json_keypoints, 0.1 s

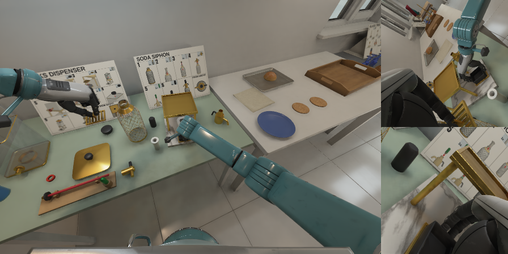R 579 35 802, 11 -4 -99, 97 22 10, 59, tips 16 9 124, 21 82 125, 4 83 125. L 458 300 1061, 25 6 -97, -48 88 -7, 0, tips 15 -37 124, 17 -51 125, 6 -45 63. Base. Head 0 50. Camera 141 0 1370, 64 0 -77, 0 -100 0
{"right": {"points": [565.5, 40.5, 920.9, 540.1, 26.7, 797.9, 617.0, 43.9, 805.6], "thumb": [15.5, 8.6, 124.2], "index": [21.2, 82.5, 125.3], "middle": [4.3, 83.0, 125.2]}, "left": {"points": [428.6, 293.4, 1177.3, 453.3, 309.2, 1060.4, 462.9, 291.7, 1061.8], "thumb": [15.1, -36.8, 123.9], "index": [16.7, -50.8, 125.2], "middle": [6.4, -44.8, 62.8]}, "base": [0.0, 0.0, 0.000], "head": [0.000, 0.874]}

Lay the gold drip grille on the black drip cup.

{"right": {"points": [565.4, 40.6, 920.8, 538.6, 26.4, 797.7, 618.4, 44.3, 805.6], "thumb": [15.5, 7.6, 124.2], "index": [21.3, 84.5, 125.2], "middle": [4.3, 85.0, 125.2]}, "left": {"points": [428.6, 293.4, 1177.5, 453.2, 309.2, 1060.7, 462.8, 291.7, 1062.0], "thumb": [16.9, -46.3, 120.9], "index": [18.1, -42.3, 122.0], "middle": [6.3, -44.3, 63.6]}}
